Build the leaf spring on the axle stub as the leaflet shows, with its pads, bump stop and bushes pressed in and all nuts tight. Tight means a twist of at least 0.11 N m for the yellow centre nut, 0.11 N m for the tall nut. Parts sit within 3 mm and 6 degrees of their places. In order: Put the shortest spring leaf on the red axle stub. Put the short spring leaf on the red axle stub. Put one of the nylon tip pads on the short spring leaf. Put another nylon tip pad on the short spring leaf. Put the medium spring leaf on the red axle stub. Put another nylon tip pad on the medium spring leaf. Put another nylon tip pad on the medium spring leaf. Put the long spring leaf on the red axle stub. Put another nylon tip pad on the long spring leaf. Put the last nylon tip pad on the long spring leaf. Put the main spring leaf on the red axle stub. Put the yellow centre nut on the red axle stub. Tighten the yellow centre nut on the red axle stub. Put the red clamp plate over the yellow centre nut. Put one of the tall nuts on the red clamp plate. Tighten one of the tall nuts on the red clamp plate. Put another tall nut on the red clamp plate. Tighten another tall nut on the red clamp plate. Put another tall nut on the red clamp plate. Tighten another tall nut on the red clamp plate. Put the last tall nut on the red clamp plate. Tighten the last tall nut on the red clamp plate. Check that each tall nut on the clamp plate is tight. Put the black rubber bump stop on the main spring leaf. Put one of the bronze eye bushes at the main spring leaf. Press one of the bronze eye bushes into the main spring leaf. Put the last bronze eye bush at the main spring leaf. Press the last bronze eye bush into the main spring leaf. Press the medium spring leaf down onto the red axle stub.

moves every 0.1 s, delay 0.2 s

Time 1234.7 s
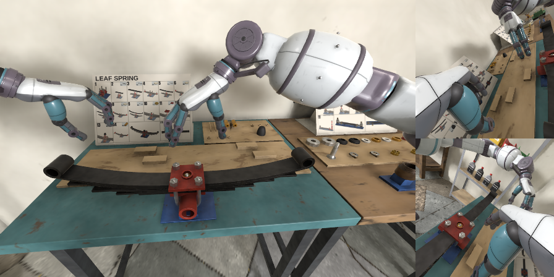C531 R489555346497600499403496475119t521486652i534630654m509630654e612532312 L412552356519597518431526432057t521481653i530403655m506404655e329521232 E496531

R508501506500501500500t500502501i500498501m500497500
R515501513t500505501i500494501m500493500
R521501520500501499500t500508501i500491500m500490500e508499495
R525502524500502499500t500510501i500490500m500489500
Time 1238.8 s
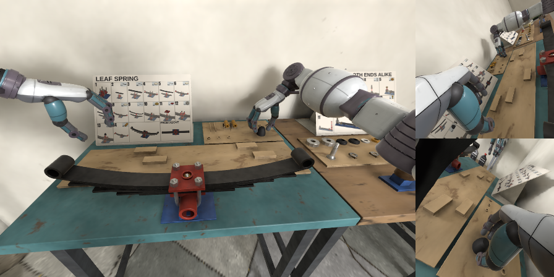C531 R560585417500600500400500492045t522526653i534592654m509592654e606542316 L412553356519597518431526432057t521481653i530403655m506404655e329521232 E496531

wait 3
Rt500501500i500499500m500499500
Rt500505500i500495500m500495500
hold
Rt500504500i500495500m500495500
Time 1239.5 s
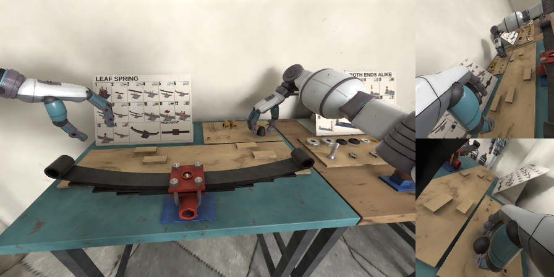C531 R560586417500600500400500492050t521523653i534593654m509593654e606543316 L412553356519597518431526432057t521481653i530403655m506404655e329521232 E496531

Rt500503500i500495500m500496500
Rt500503500i500495500m500496500
Rt500503500i500495500m500496500
Rt500504500i500495500m500496500
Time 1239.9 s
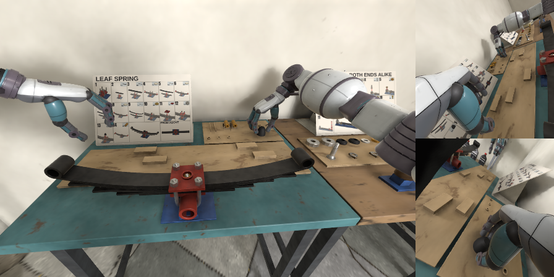C531 R560586417500600500400500492038t522528653i534587654m509587654e606543316 L412553356519597518431526432057t521481653i530403655m506404655e329521232 E496531

Rt500504500i500495500m500496500
Rt500499500i500501500m500496500
Ri500501500m500496500
Rm500496500
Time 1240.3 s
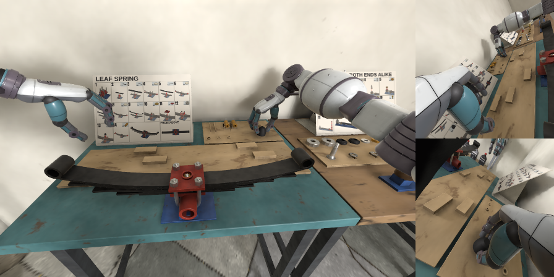C531 R560586417500600500400500492031t522531653i534583655m509582654e606543316 L412553356519597518431526432057t521481653i530403655m506404655e329521232 E496531

Rt500501500i500499500m500501500
Rt500505499i500497499m500499499
Rt500507499i499496499
hold
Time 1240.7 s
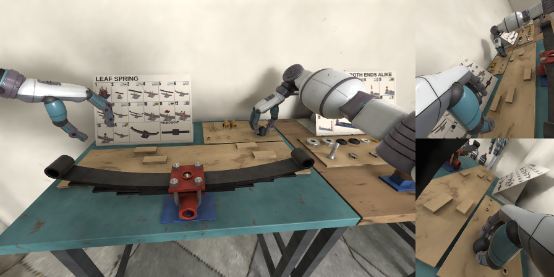C531 R560586417500600500400500492031t522529653i534583655m509579654e606543316 L412553356519597518431526432057t521481653i530403655m506404655e329521232 E496531

Rt500506499m500498499
Rt501507499i500496499m500497499
Rt501508499
Ri500495499
Rm500496499
Ri499495499
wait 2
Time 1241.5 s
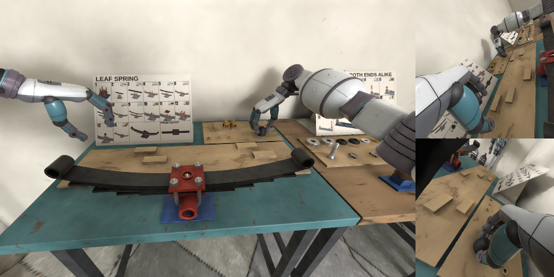C531 R560586417500600500400500492028t521532653i534582655m509579654e606543316 L412553356519597518431526432057t521481653i530403655m506404655e329521232 E496531

R501499499
R501496499
R501493500
R500491500
R499489500
R499486500
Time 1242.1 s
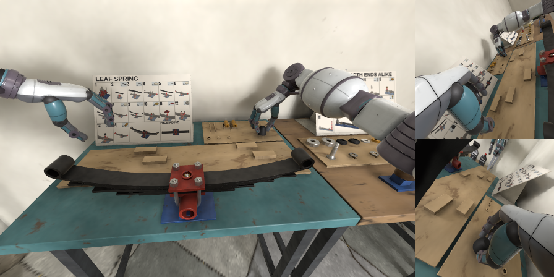C531 R560584417500600500400500492028t521531653i534582655m509579654e606542316 L412553356519597518431526432057t521481653i530403655m506404655e329521232 E496531

R499483501
R499483501
R499489500
hold
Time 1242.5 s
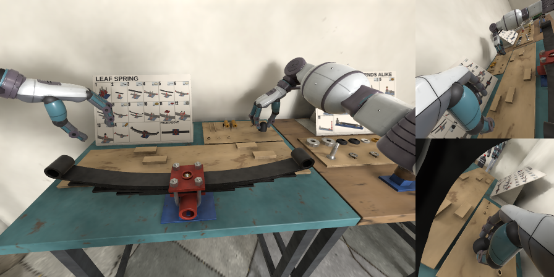C531 R560579417500600500400500492028t521531653i534582655m509579654e606540316 L412553356519597518431526432057t521481653i530403655m506404655e329521232 E496531

R501500500
hold
R500499500
R498492498
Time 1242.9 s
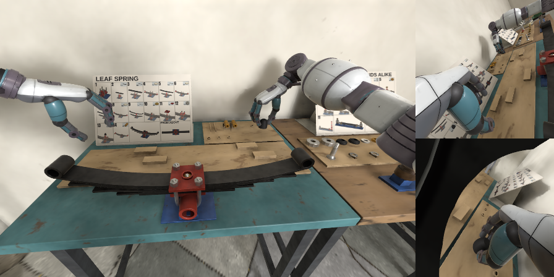C531 R560576417500600500400500492028t521531653i534582655m509579654e605538317 L412553356519597518431526432057t521481653i530403655m506404655e329521232 E496531

R497484496e504490498
R496477494
R495473492
R488473485
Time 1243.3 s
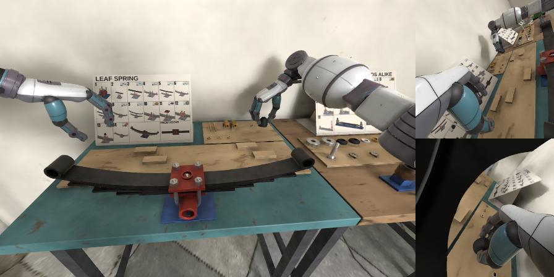C531 R559572416500600500400500492028t521531653i534582655m509579654e606536316 L412552356519597518431526432057t521481653i530403655m506404655e329521231 E496531

R481477476
R475483468e523497486
R470487463t501510498
R468489461t501511498i499495499m500495499
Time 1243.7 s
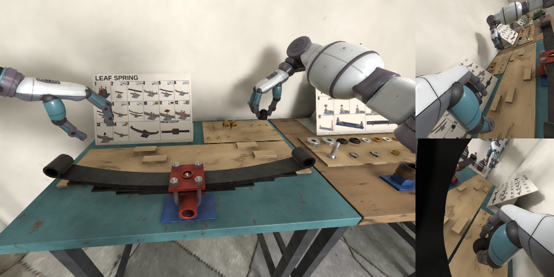C531 R554561410500600500400500492028t521531653i534582655m509579654e610532313 L412552356519596518431526432057t521481653i530403655m506404655e329521231 E496531

R467492461t501512497i499494499m500495498
R468492462e514499490
R469493463
R471491463
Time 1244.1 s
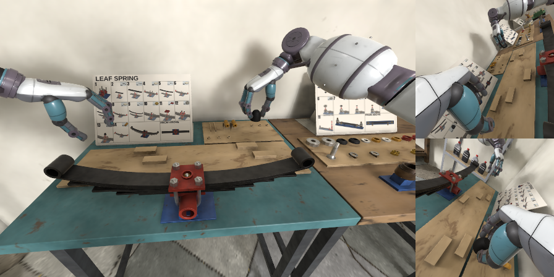C531 R541557394501600501400501492028t522532653i534582655m509579655e619533308 L412552356519596518431526432057t521481653i530403655m506404655e329521232 E496531

R471492462
R470490462e507494494
R470489462
R470490462
